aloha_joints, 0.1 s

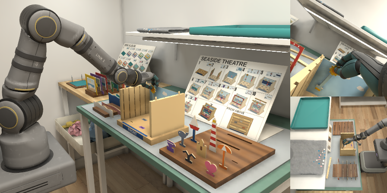R joints 45 16 49 122 -4 -22 10, 579 55 166, 52 29 -81, 86 -14 50, 0, tips 14 41 101, 18 52 105, 3 54 105. Torso joints 475. Base. Camera -34 -783 445, 55 79 -29, 82 -58 -2
[0.792, 0.272, 0.861, 2.136, -0.073, -0.381, 0.181, 0.00, 0.014, 0.041, 0.101, 0.018, 0.052, 0.105, 0.003, 0.054, 0.105, 0.475, 0.000, 0.000, 0.000]

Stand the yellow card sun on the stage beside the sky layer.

[0.742, 0.321, 0.819, 2.142, -0.039, -0.427, 0.123, 0.00, 0.014, 0.046, 0.099, 0.017, 0.048, 0.104, 0.003, 0.052, 0.104, 0.475, 0.000, 0.000, 0.000]
